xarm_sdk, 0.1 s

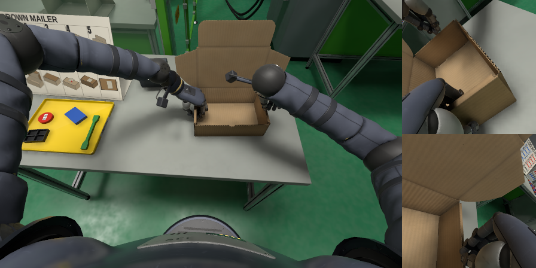R 535 -192 904, -5 -16 -99, 90 -44 2, 0, tips 14 45 123, 20 53 126, 4 50 125, -13 51 121, -28 53 109. L 540 54 831, 0 0 -100, -6 100 0, 5, tips 15 -40 122, 21 -60 125, 4 -60 124, -12 -61 122, -27 -60 109. Camera 118 4 1381, 52 3 -85, 6 -100 0
right.set_servo_cartesian([535.4, -192.5, 903.8, 178.7, 9.7, 63.8])
right.set_gripper_position(0)
right.move_thumb(14.2, 44.9, 123.2)
right.move_index(20.5, 52.5, 125.6)
right.move_middle(4.0, 50.5, 124.7)
right.move_ring(-12.6, 51.1, 121.5)
right.move_little(-27.5, 53.2, 109.3)
left.set_servo_cartesian([540.1, 54.3, 830.5, -180.0, -0.1, -176.4])
left.set_gripper_position(46)
left.move_thumb(15.4, -39.7, 122.2)
left.move_index(20.9, -59.7, 124.7)
left.move_middle(4.3, -60.0, 124.3)
left.move_ring(-11.7, -60.6, 121.5)
left.move_little(-27.2, -59.8, 109.4)

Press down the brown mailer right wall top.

right.set_servo_cartesian([535.6, -193.5, 896.6, 178.7, 9.7, 63.8])
right.move_thumb(17.0, 58.6, 117.4)
right.move_index(19.8, 43.2, 121.8)
right.move_middle(4.3, 47.4, 123.2)
right.move_ring(-12.6, 51.4, 121.5)
right.move_little(-27.5, 53.5, 109.3)
left.set_servo_cartesian([540.3, 55.0, 827.5, -180.1, -0.2, -176.3])
left.set_gripper_position(0)
left.move_thumb(16.1, -47.7, 119.4)
left.move_index(20.1, -55.1, 123.2)
left.move_middle(4.5, -56.9, 123.3)
left.move_ring(-11.6, -59.5, 121.3)
left.move_little(-26.2, -59.8, 109.4)
